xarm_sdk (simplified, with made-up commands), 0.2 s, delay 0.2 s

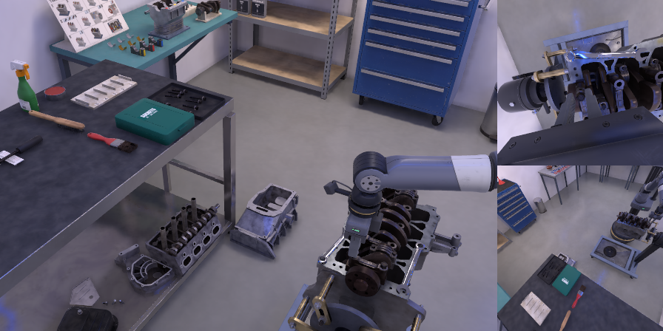R 632 189 1030, 0 -1 -100, 10 -100 1, 22. Base. Camera 480 1025 1864, 37 -71 -60, -88 -48 2
arm.set_servo_cartesian([632.3, 189.4, 1030.3, 179.7, 0.0, 5.5])
arm.set_gripper_position(169)
base.move(0.0, 0.0, 0.0)

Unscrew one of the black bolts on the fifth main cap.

arm.set_servo_cartesian([631.5, 189.1, 1029.2, 179.9, -0.2, -17.0])
base.move(0.0, 0.2, 0.0)
